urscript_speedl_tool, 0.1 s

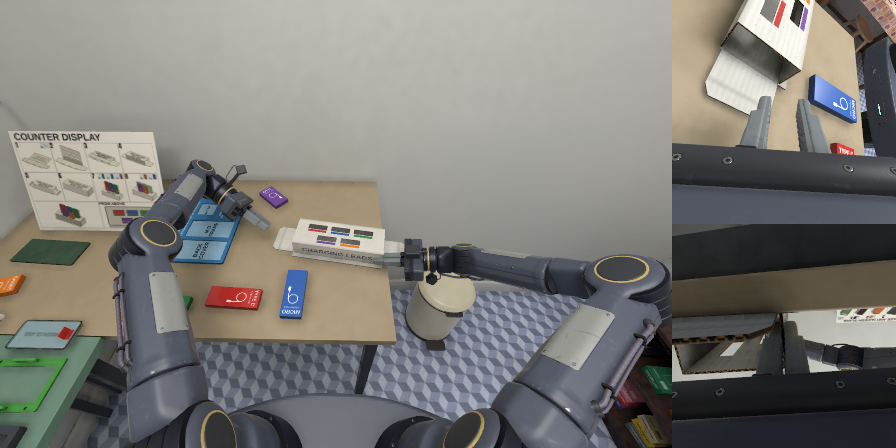R 119 640 457, -96 23 17, -17 1 -99, 2. L -205 587 539, 78 52 -35, 1 -56 -83, 24. Base. Head 2 47. Camera 1466, 0 73 68, 100 0 0

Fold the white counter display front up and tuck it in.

speedl(in_tool([0.000, 0.000, 0.000, 0.00, 0.00, 0.00]), a=5) # right
rq_move(255) # right
speedl(in_tool([0.003, 0.012, -0.022, -0.06, 0.34, -0.53]), a=5) # left
rq_move(199) # left
set_base([0.000, 0.000, 0.00])
set_head([0.00, 0.00])
